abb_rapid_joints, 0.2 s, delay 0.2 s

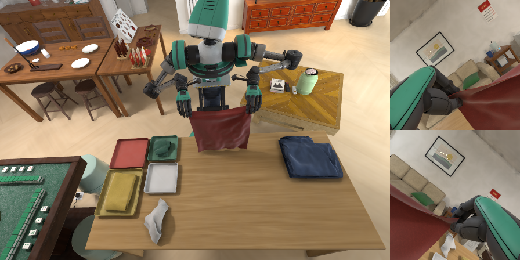R joints 34 47 -26 141 14 -75 47, 492 -139 352, 61 9 -79, 78 11 62, 0, tips 14 53 122, 21 65 125, 4 65 125, -12 63 121, -27 65 109. L joints 70 75 -59 139 25 -60 70, 502 179 364, 61 -8 -79, -78 11 -61, 0, tips 15 -40 125, 23 -51 126, 4 -50 126, -13 -47 121, -28 -49 109. Torso joints 289. Base. Camera 1188 -31 1108, -61 -8 -79, -1 100 -9
T_ROB_R: MoveAbsJ [34.5,46.6,-26.3,141.2,13.6,-74.7,46.9], vmax, fine, tool0;
T_ROB_R: g_MoveTo 0.0;
T_ROB_R: Set_thumb [14.5,53.2,122.3];
T_ROB_R: Set_index [21.1,65.3,124.7];
T_ROB_R: Set_middle [3.9,64.9,124.8];
T_ROB_R: Set_ring [-12.3,62.9,121.5];
T_ROB_R: Set_little [-27.2,65.1,109.2];
T_ROB_L: MoveAbsJ [69.5,74.7,-59.1,139.4,24.5,-59.8,69.5], vmax, fine, tool0;
T_ROB_L: g_MoveTo 0.0;
T_ROB_L: Set_thumb [14.9,-39.9,125.2];
T_ROB_L: Set_index [23.2,-51.3,126.0];
T_ROB_L: Set_middle [3.8,-49.5,126.3];
T_ROB_L: Set_ring [-12.6,-47.0,121.2];
T_ROB_L: Set_little [-27.5,-49.3,109.4];
Set_torso [289.1];
Set_base [0.0,0.0,0.0];

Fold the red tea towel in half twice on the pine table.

T_ROB_R: MoveAbsJ [48.9,42.5,-23.6,136.7,26.2,-85.1,41.4], vmax, fine, tool0;
T_ROB_R: Set_thumb [15.5,55.1,121.6];
T_ROB_R: Set_index [20.8,63.4,124.7];
T_ROB_R: Set_little [-27.3,65.0,109.3];
T_ROB_L: MoveAbsJ [78.7,68.2,-53.6,134.4,40.1,-68.0,59.8], vmax, fine, tool0;
T_ROB_L: g_MoveTo 0.1;
T_ROB_L: Set_thumb [17.1,-60.7,117.5];
T_ROB_L: Set_index [20.1,-38.3,121.2];
T_ROB_L: Set_middle [4.5,-43.1,122.8];
T_ROB_L: Set_little [-27.5,-50.0,109.4];
Set_base [0.1,0.0,0.0];
